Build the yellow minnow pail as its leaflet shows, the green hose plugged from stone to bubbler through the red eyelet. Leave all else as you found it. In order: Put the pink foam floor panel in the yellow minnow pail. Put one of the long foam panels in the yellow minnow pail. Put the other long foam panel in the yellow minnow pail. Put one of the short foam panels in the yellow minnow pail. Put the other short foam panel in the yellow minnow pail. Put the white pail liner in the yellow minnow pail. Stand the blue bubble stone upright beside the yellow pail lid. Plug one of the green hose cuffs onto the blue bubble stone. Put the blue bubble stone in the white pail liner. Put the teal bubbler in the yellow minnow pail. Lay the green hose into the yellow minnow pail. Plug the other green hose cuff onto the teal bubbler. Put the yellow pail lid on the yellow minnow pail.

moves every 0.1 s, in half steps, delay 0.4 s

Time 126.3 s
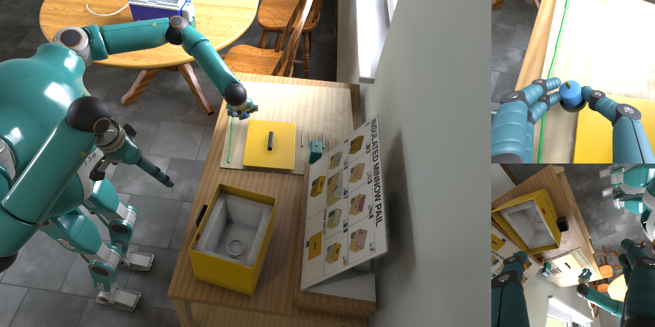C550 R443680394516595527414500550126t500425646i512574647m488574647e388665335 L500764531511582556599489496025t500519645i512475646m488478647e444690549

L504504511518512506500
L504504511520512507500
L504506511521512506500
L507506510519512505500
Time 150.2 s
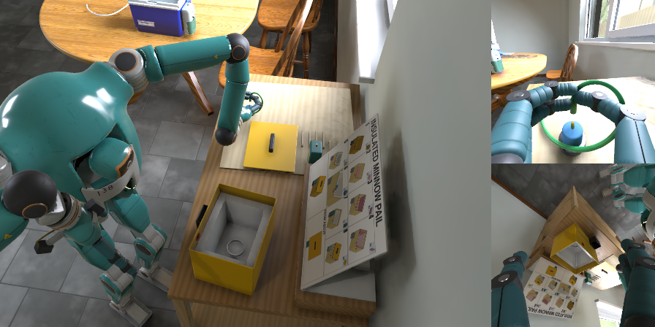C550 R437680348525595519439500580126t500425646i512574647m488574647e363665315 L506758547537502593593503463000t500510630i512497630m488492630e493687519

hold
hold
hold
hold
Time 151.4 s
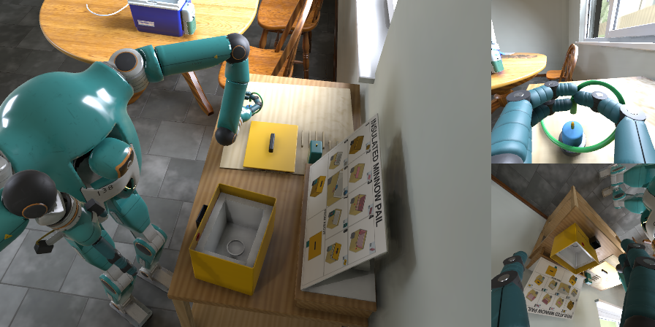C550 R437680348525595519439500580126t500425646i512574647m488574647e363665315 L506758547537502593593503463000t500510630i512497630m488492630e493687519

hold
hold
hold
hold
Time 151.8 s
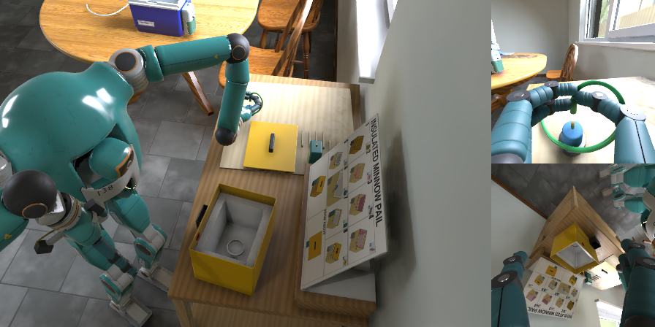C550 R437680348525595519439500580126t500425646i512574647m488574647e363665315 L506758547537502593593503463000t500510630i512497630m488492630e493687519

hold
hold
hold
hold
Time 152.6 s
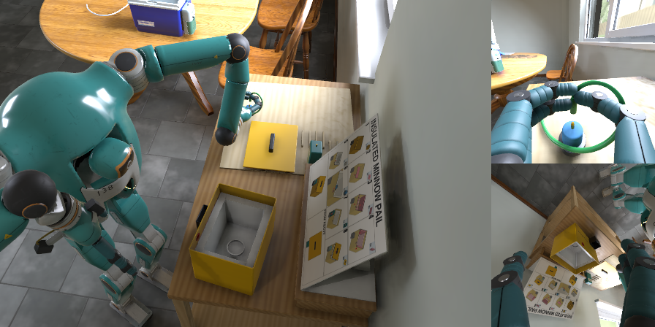C550 R437680348525595519439500580126t500425646i512574647m488574647e363665315 L506758547537502593593503463000t500510630i512497630m488492630e493687519

hold
hold
hold
hold
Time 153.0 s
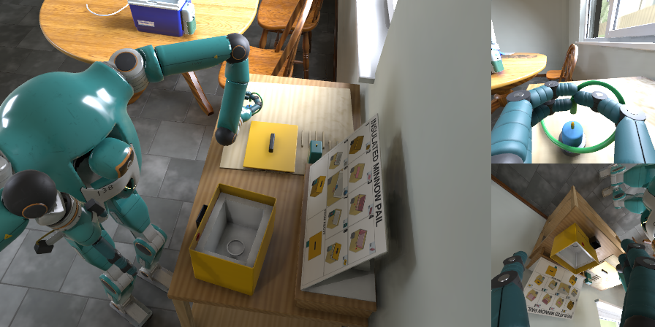C550 R437680348525595519439500580126t500425646i512574647m488574647e363665315 L506758547537502593593503463000t500510630i512497630m488492630e493687519

hold
hold
hold
hold
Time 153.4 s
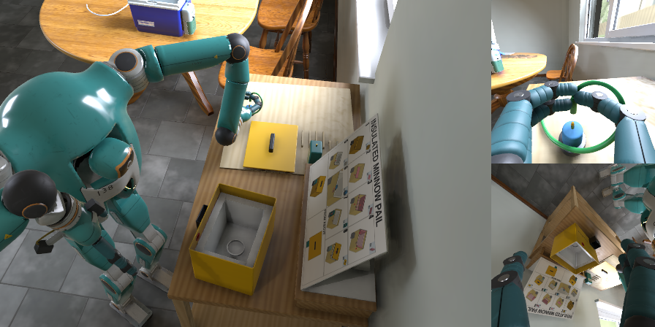C550 R437680348525595519439500580126t500425646i512574647m488574647e363665315 L506758547537502593593503463000t500510630i512497630m488492630e493687519

hold
hold
hold
hold
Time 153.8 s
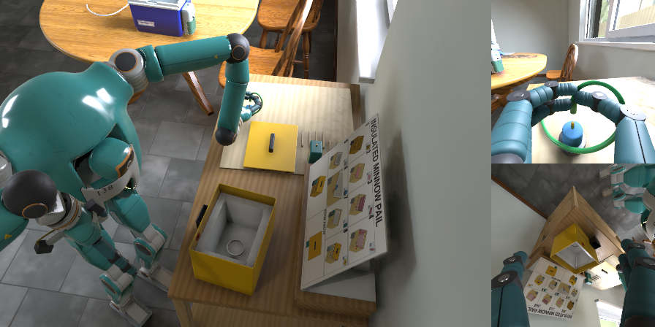C550 R437680348525595519439500580126t500425646i512574647m488574647e363665315 L506758547537502593593503463000t500510630i512497630m488492630e493687519

L498510499
L496520495
L496520495
L500512497
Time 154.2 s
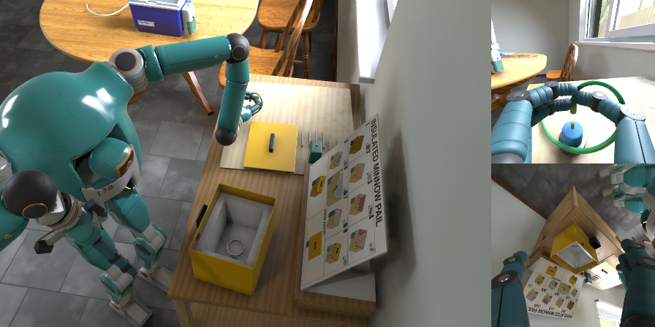C550 R437680348525595519439500580126t500425646i512574647m488574647e363665315 L506758547537502593593503463000t500510630i512497630m488492630e493687519

L500506500
hold
hold
hold
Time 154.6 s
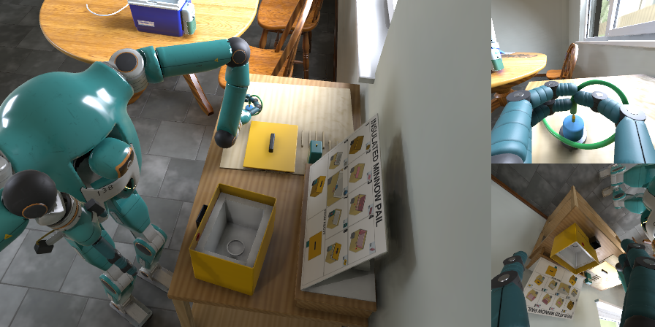C550 R437680348525595519439500580126t500425646i512574647m488574647e363665315 L506761547537502593593503463000t500510630i512497630m488492630e494690518

hold
hold
hold
hold
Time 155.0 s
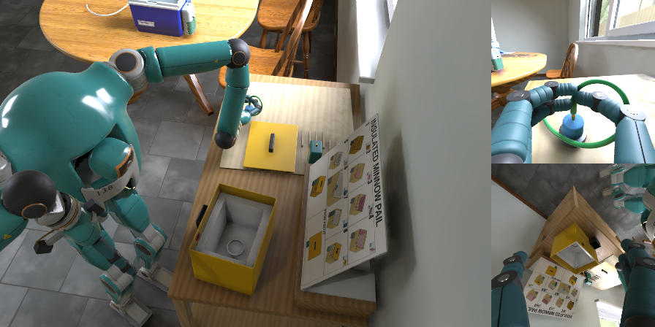C550 R437680348525595519439500580126t500425646i512574647m488574647e363665315 L506761547537502593593503463000t500510630i512497630m488492630e494690517

hold
hold
hold
L500506500
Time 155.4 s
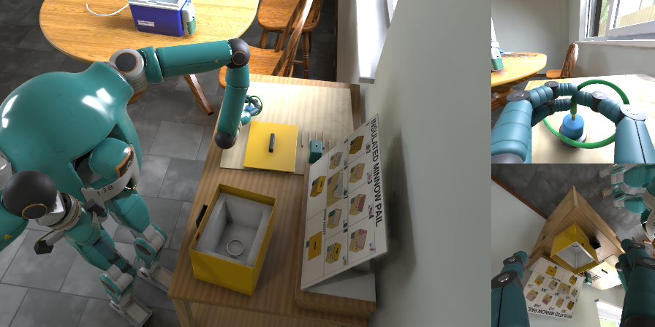C550 R437680348525595519439500580126t500425646i512574647m488574647e363665315 L506761547537502593593503463000t500510630i512497630m488492630e494690517

L500508500
L500500500
hold
hold
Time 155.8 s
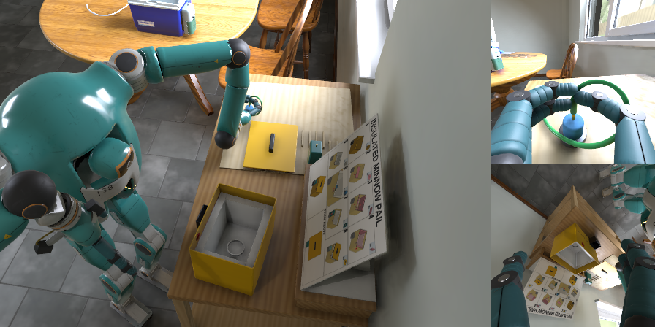C550 R437680348525595519439500580126t500425646i512574647m488574647e363665315 L506761547537502593593503463000t500510630i512497630m488492630e494690517

hold
hold
hold
hold
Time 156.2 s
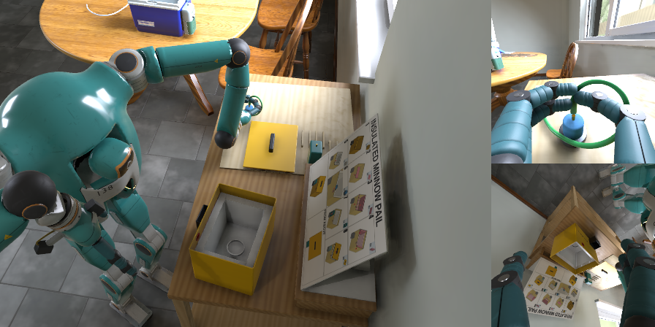C550 R437681348525595519439500580126t500425646i512574647m488574647e363665315 L506761547537502593593503463000t500510630i512497630m488492630e494690518

hold
L500498500
L500496500
L500496497
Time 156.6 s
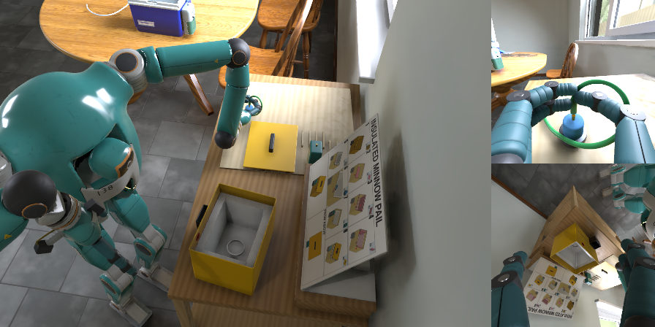C550 R437680348525595519439500580126t500425646i512574647m488574647e363665315 L506761547537502593593503463000t500510630i512497630m488492630e494690518

L499498494
hold
L498500499
hold
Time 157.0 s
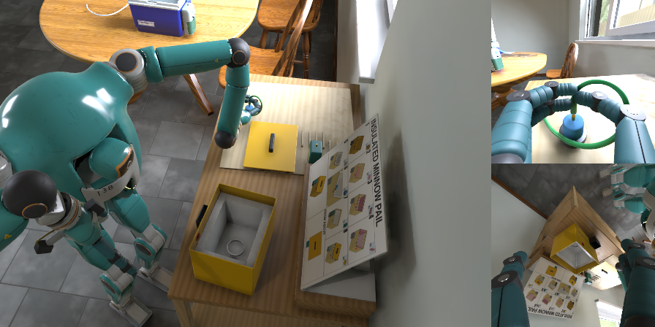C550 R437680348525595519439500580126t500425646i512574647m488574647e363665315 L506761547537502593593503463000t500510630i512497630m488492630e494690518

hold
hold
L500504500
L500506500
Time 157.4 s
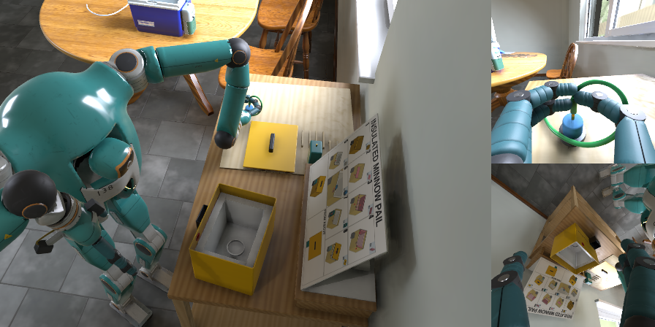C550 R437680348525595519439500580126t500425646i512574647m488574647e363665315 L505760546537502593593503463000t500510630i512497630m488492630e494690517

L500508500
L500508500
L500508500
L500508500
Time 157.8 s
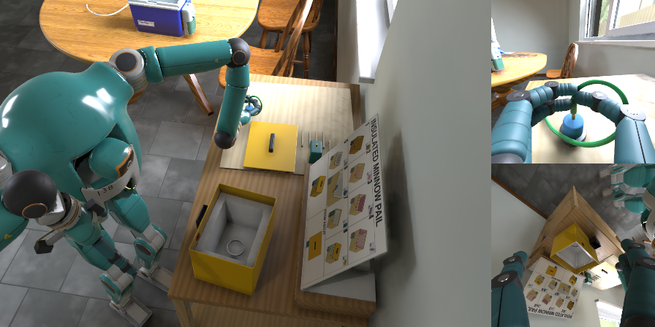C550 R437680348525595519439500580126t500425646i512574647m488574647e363665315 L505761546537502593593503463000t500510630i512497630m488492630e494690517

L500498500
hold
hold
L500500500
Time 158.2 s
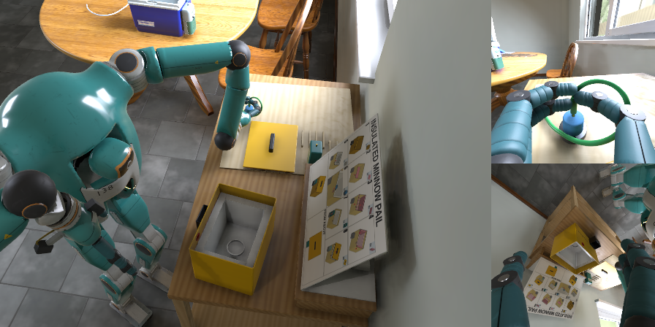C550 R437680348525595519439500580126t500425646i512574647m488574647e363665315 L505762546537502593593503463000t500510630i512497630m488492630e494691517

hold
hold
hold
L500504500
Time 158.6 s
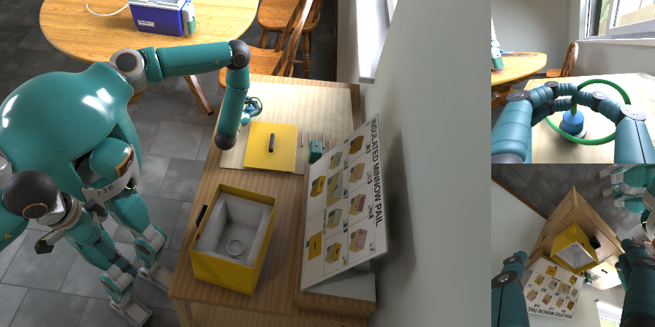C550 R437680348525595519439500580126t500425646i512574647m488574647e363665315 L505762546537502593593503463000t500510630i512497630m488492630e494691517

L500508500
L500510500
L498514499
L500516500
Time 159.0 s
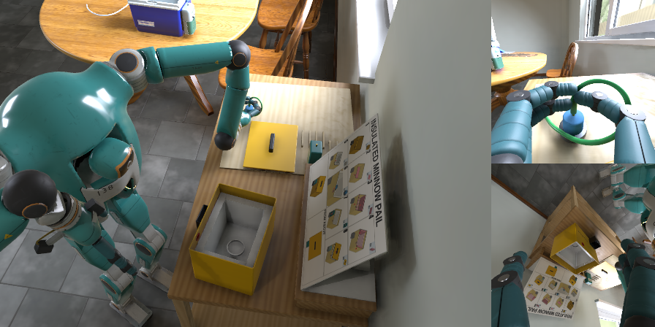C550 R437680348525595519439500580126t500425646i512574647m488574647e363665315 L505762546537502593593503463000t500510630i512497630m488492630e494691517

L500516500
hold
R502500501 L500500500500500500500
hold
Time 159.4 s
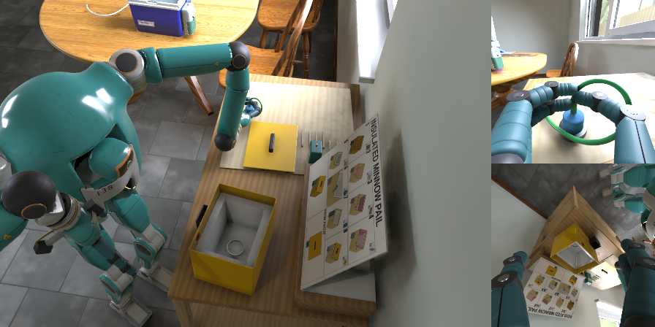C550 R437680348525595519439500580126t500425646i512574647m488574647e363665315 L505763546537501593593503463000t500510630i512497630m488492630e494693516

hold
hold
hold
hold
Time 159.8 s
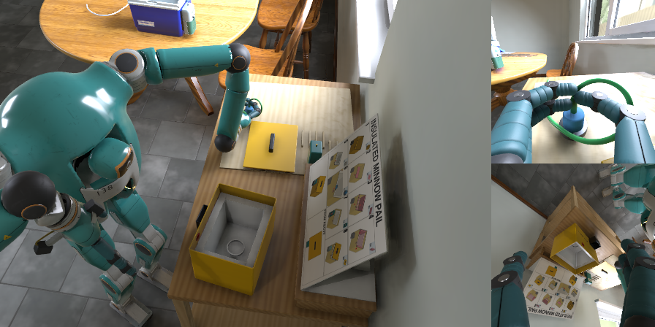C550 R437681348525595519439500580126t500425646i512574647m488574647e363665315 L505764546537501593593503463000t500510630i512497630m488492630e494693516

L500500500499500502500i500507496m500508496
Lt500494495i500501497m500504497
Lt500502498i500493499m500497499
Lt500505499i500490500m500494500
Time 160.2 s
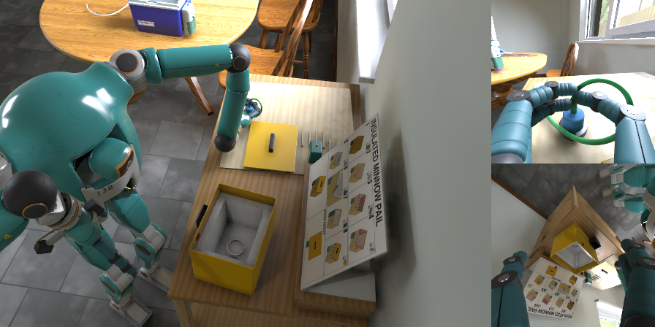C550 R437680348525595519439500580126t500425646i512574647m488574647e363665315 L505764546537501593593503463000t500510630i512497630m488492630e494693516

Lt500506500i500489501m500494501
Li500493501
Lt500502501
hold
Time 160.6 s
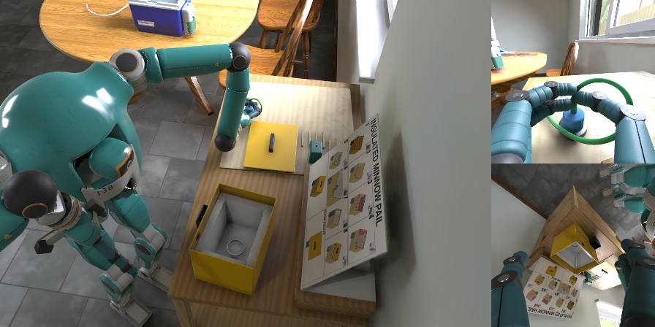C550 R437680348525595519439500580126t500425646i512574647m488574647e363665315 L505764546537502593593503463000t500510630i512495630m488491630e494693516

Li500501500
Lt500499500i500501500
hold
hold
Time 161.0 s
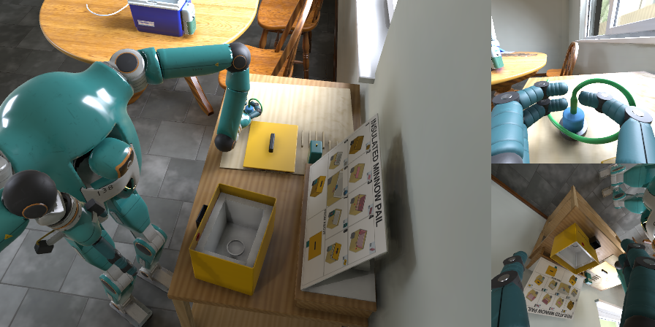C550 R437680348525595519439500580126t500425646i512574647m488574647e363665315 L505764546537502593593503463013t500516630i512486630m488486631e494693516

L493498482
L485492464e507500475
L480484447494500501500e511484463
L478472440489498502500e509466464
L476460442482494504500e502448487
L479450449474492505500e495432514
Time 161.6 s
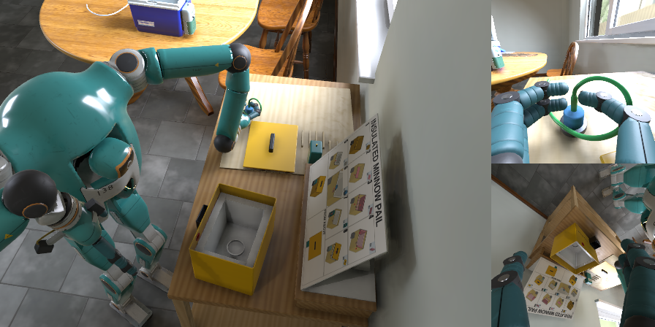C550 R437680348525595519439500580126t500425646i512574647m488574647e363665315 L504764543537502593593503463012t500515630i512486630m488486631e494693516

L487446470471492505500
L498446493468492506500
L503444502465492506500
L502446504465492506500
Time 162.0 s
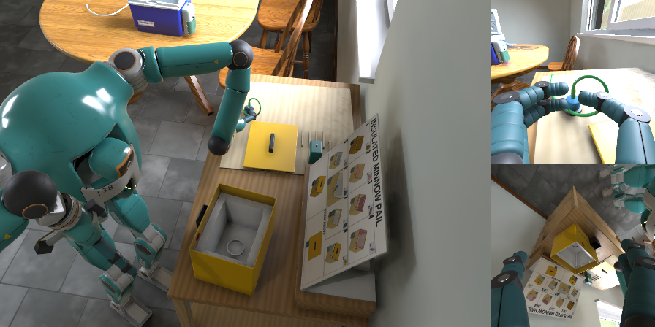C550 R437680348525595519439500580126t500425646i512574647m488574647e363665315 L500757531534513593594501465012t500515630i512486630m488486631e496687510

L502448504467492507500
L504448505467492507500
L504454505467492507500
L504460508466492505500
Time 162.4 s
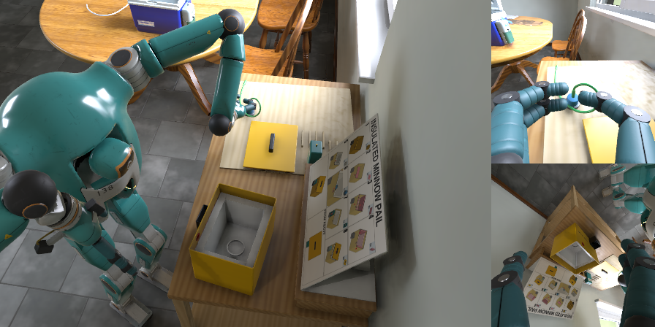C550 R437680348525595519439500580126t500425646i512574647m488574647e363665315 L499745529528537588596497471012t500515630i512486630m488486631e489669524

L506474515466492505500
L509488522467492507500
L511498528467492507500e433520552
L513502530466492505500
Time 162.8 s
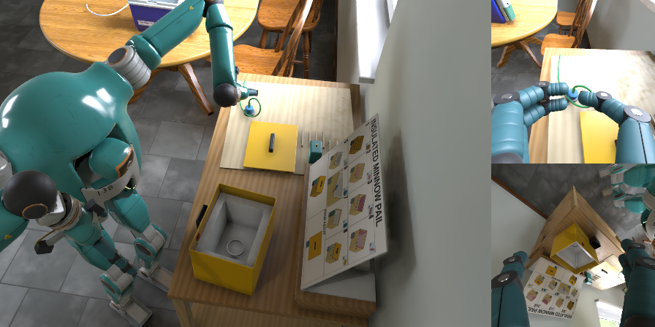C550 R437680348525595519439500580126t500425646i512574647m488574647e363665315 L499736530521560577597496478012t500515630i512486630m488486631e473663545

L511506531466492505500
L513508530465492506500
L513506530465492506500
L513506530465492506500
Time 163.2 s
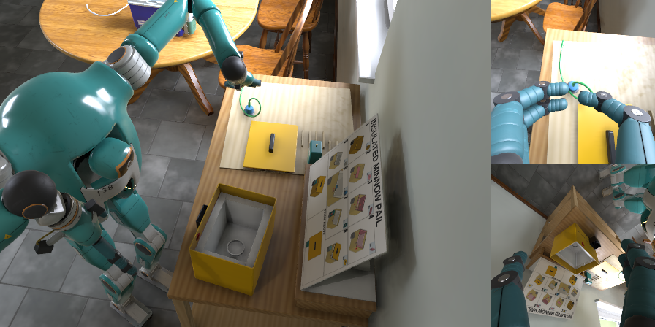C550 R437680348525595519439500580126t500425646i512574647m488574647e363665315 L501733534513579560599495485012t500515630i512486630m488486631e457667559

L511508528468492506500
L509508527471494505500
L509506522476496505500
L506504515483496502500e486516505
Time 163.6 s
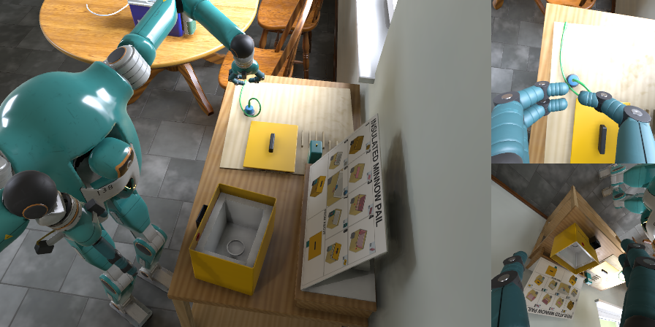C550 R437681348525595519439500580126t500425646i512574647m488574647e363665315 L503735540506592538600497492012t500515630i512486630m488486631e445671566

L502502507
hold
hold
L500500500500500500500
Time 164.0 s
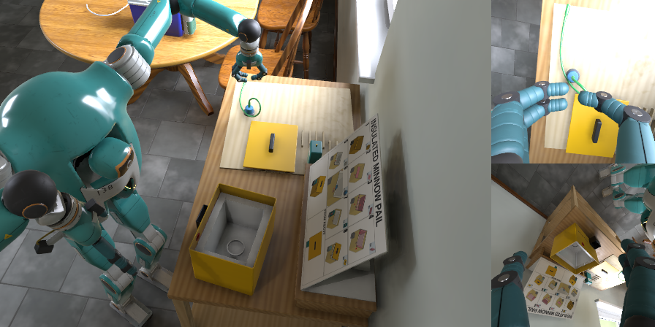C550 R437680348525595519439500580126t500425646i512574647m488574647e363665315 L505737545501598519600500497012t500515630i512486630m488486631e439674569

Lt500501500i500499501
L500500500t500507506i500493506m500494506
Lt500525516i500475516m500475516
Lt500545517i500459517m500459517
Lt500548511i500452511m500452511
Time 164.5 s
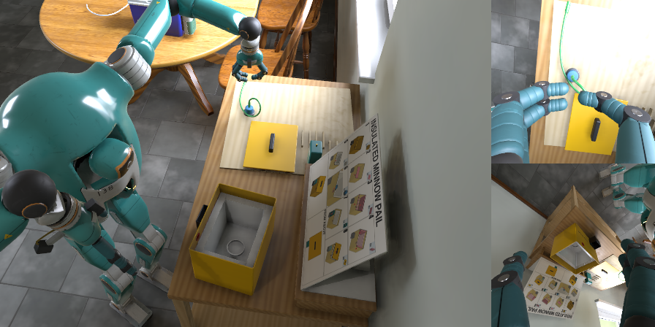C550 R437680348525595519439500580126t500425646i512574647m488574647e363665315 L505737545501598517600499498012t500515630i512486630m488486631e438676569

Lt500536502
Lt500519498i500481499m500481499
Lt500510497i500489497m500489497
Li500493498m500493498
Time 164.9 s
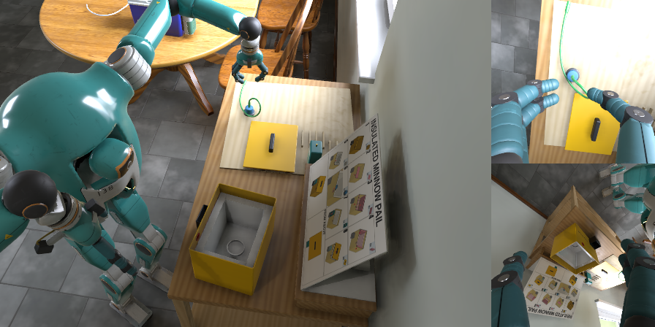C550 R437680348525595519439500580126t500425646i512574647m488574647e363665315 L505737545501599517600500498053t500536645i512466645m488465645e438676569

Lt500497499i500501499m500501499
L500504500500506500500t500488500i500511500m500511500
L500510500500512500500t500486500
L498516499500516500500t500489499i500510499m500510499
